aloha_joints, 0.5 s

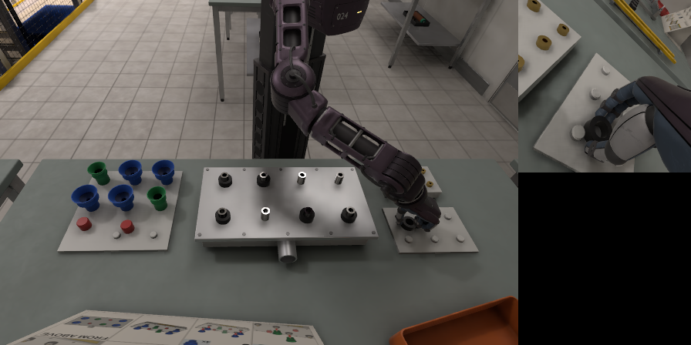R joints 56 36 -67 60 92 -49 -45, 591 -166 22, 0 1 -100, 58 82 1, 28, tips 13 19 105, 20 59 106, 6 60 105, -8 34 55, -18 33 50. Torso joints 741. Base. Camera 706 -670 583, -56 38 -74, 53 85 3
[0.984, 0.622, -1.166, 1.048, 1.601, -0.859, -0.791, 0.34, 0.013, 0.019, 0.105, 0.020, 0.059, 0.106, 0.006, 0.060, 0.105, -0.008, 0.034, 0.055, -0.018, 0.033, 0.050, 0.741, 0.000, 0.000, 0.000]

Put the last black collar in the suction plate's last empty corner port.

[1.021, 0.749, -1.169, 1.268, 1.568, -0.907, -0.643, 0.33, 0.012, 0.020, 0.105, 0.020, 0.059, 0.106, 0.006, 0.059, 0.105, -0.008, 0.034, 0.054, -0.018, 0.033, 0.049, 0.741, 0.000, 0.000, 0.000]
